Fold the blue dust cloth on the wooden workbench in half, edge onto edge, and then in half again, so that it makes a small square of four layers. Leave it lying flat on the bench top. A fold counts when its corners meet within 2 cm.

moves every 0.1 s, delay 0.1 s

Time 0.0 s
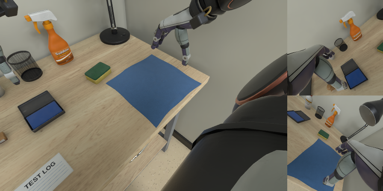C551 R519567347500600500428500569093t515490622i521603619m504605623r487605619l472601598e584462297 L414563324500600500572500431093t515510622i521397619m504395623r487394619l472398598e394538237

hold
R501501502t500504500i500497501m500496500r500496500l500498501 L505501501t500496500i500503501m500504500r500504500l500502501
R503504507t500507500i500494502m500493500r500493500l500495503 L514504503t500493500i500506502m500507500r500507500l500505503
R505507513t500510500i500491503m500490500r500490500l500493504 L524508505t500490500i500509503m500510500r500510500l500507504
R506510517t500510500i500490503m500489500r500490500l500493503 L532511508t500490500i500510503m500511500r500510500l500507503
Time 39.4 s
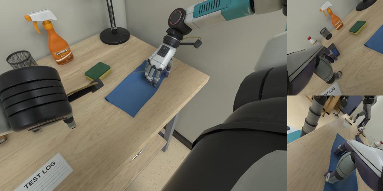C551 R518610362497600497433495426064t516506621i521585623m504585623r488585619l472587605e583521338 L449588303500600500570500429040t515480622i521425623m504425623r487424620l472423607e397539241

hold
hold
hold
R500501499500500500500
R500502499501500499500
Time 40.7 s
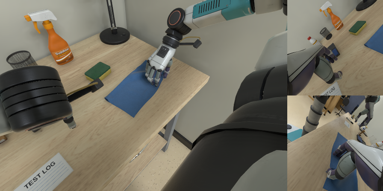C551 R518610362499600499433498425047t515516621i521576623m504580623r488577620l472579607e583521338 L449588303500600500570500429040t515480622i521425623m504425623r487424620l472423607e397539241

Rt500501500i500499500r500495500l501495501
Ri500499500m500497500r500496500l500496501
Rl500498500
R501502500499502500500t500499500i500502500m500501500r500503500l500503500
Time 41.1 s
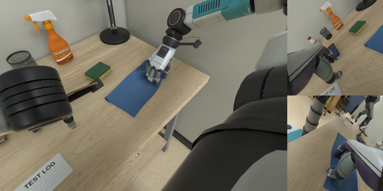C551 R518610362499600499433498425044t515517621i521575623m504577623r488572620l472574608e583521338 L449588303500600500570500429040t515480622i521425623m504425623r487424620l472423607e397539241

R502502501t500498501i500505500m500504500r500508500l500508499
R503501501t500494501i500509500m500507500r500512500l501508498
R503502502t500496501i500505500m500504500r500507500l500506499
R503502502t501491501i500505500m500505500r500506500l500506498
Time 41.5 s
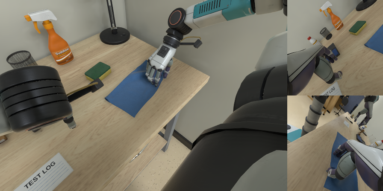C551 R518610362499600498432498427051t515516621i521582623m504583623r488583620l473582606e583521338 L449588303500600500570500429040t515480622i521425623m504425623r487424620l472423607e397539241

R504502502i500502500m500502500r500502500l499504499
R504502502t501488500i500505500m500505500r500505500l500505498
R504502502500499500500t501491500i500502500m500502500r500502500l500502499
R503503502t501489499i500504499m500505500r500505500l500504499
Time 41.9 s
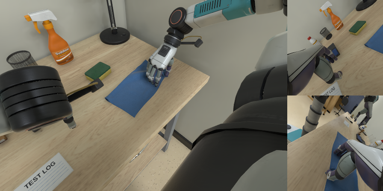C551 R519610363499600499433499426064t515508622i521587623m504587623r488587620l472588605e583521338 L449588303500600500570500429040t515480622i521425623m504425623r487424620l472423607e397539241

R503502502t501491500
R503502502499500501500t500488500i500506499m500506500r500506500l500505498
R503502503t500492500m500504500
R504502503t500490499i500506499m500506500r500506500l500505498
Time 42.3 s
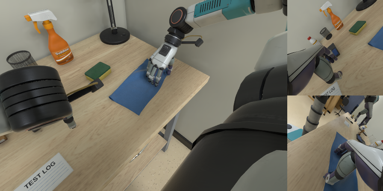C551 R520610364499600499433498426079t515498621i521592622m504593623r487593620l472593603e582521338 L449588303500600500570500429040t515480622i521425623m504425623r487424620l472423607e397539241

R504502502t500495500i500502500m500502500r500503500l500502499
R503501501t500494500i500504499m500505500r500505500l500503498
R503501502t501498500i500502499m500502500r500502500l500502499
R503502502t501496500i500504499m500505500r500504500l500503499
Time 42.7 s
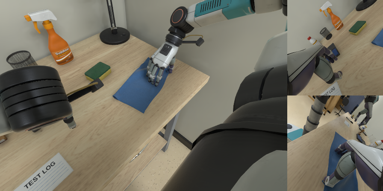C551 R521610365499600499433498426090t515492621i521597621m504597623r487598620l472596601e582521338 L449588303500600500570500429040t515480622i521425623m504425623r487424620l472423607e397539241

Rt501496500i500505499m500505500r500504500l500502499
R502502501r500504500l500503499
R502502501499499500500
Rt501500500
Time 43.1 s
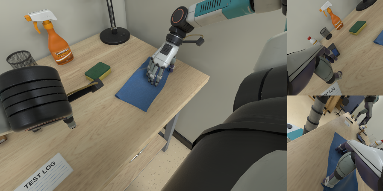C551 R521610366499600499433498425093t515488621i521601620m504602623r487603620l472599600e582521338 L449588303500600500570500429040t515480622i521425623m504425623r487424620l472423607e397539241

Rt501501501
R501496500500500500500t500502501
R502487501t500503501
R505478504
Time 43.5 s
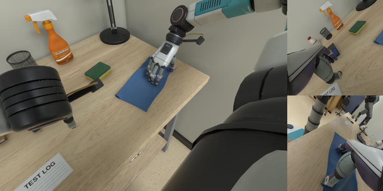C551 R521608366499600499434499425093t516490622i521601620m504602623r487603620l472600599e583521337 L449588303500600500570500429040t515480622i521425623m504425623r487424620l472423607e397539241

R509472508t500502500
R511473511501500500500
R510481511
R507489507
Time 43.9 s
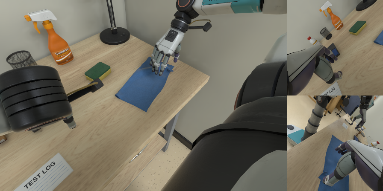C551 R526597370499600500434499425093t516492622i521601620m504602623r487603620l472600599e588525334 L449588303500600500570500429040t515480622i521425623m504425623r487424620l472423607e396539241

hold
hold
hold
L510499505500502500500t500497500i500502500m500503500r500504500l500504500
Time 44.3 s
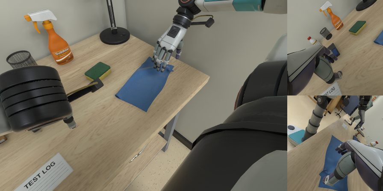C551 R526596371499600500434499425093t516492622i521601620m504602623r487603620l472600599e588525334 L449588303500600500570500429040t515480622i521425623m504425623r487424620l472423607e397539241

L521500511500503500500t500495500i500506500m500506500r500506500l500506500
L530501515500504500500i500509500m500506500l500504500
L535501518500505500500t500496500i500504500m500504500r500506500l500505500
L536501519501505500500t500497500i500504500m500504500r500505500l500504500e527501529
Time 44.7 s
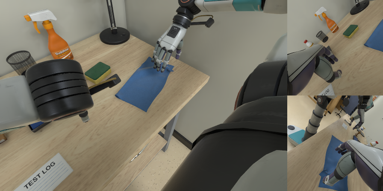C551 R526596371499600500434499425093t516492622i521601620m504602623r487603620l472600599e588525334 L461589310500600499566499425028t515475622i521433623m504431623r487431620l472429607e405541251

L537502520501505500500t500497500m500504500e526499527
L537503520500505500500t500496500
L537504519500505500500t500498500i500501500m501500500
L536505519501505500500t500493498i500504499m500501499
